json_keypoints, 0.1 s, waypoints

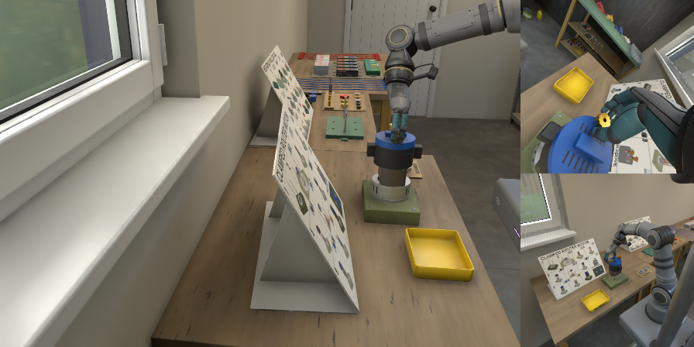R 443 40 204, 0 -1 -100, 11 99 -1, 27, tips 13 20 105, 19 59 106, 3 60 106. Base. Camera 573 1120 575, 16 -90 -40, -99 -17 -1
{"arm": {"points": [443.3, 41.1, 324.0, 440.8, 16.3, 204.3, 445.8, 63.2, 203.8], "thumb": [13.3, 19.8, 104.8], "index": [18.6, 59.3, 105.5], "middle": [3.5, 59.8, 105.6]}, "base": [0.0, 0.0, 0.000]}

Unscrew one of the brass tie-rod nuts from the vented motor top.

{"arm": {"points": [442.8, 41.0, 324.5, 426.4, 21.9, 204.6, 459.4, 59.4, 204.5], "thumb": [13.4, 18.0, 104.8], "index": [18.1, 61.0, 105.5], "middle": [3.5, 60.1, 105.5]}, "base": [0.0, -0.1, -0.001]}
